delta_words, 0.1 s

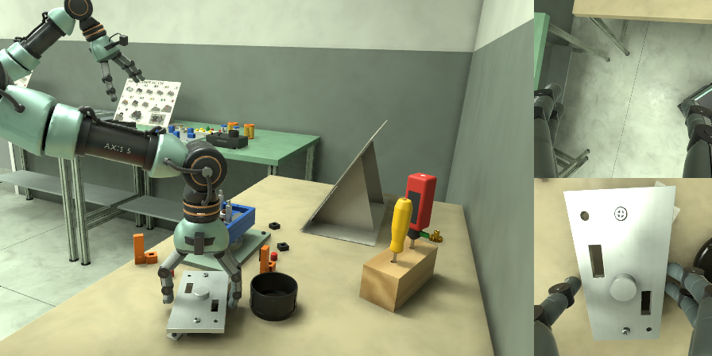R -96 389 585, -1 100 0, 100 1 6, 94, tips 0 -56 146, 12 55 147, -12 55 147. L -415 78 1172, 41 88 23, -20 33 -92, 126, tips 0 75 145, 12 -74 147, -12 -74 147. Base. Camera 418, 1 28 96, 100 -5 0

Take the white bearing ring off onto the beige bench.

R up 6 open 1t500498500i500500500m500500500 L right 0 B500500500
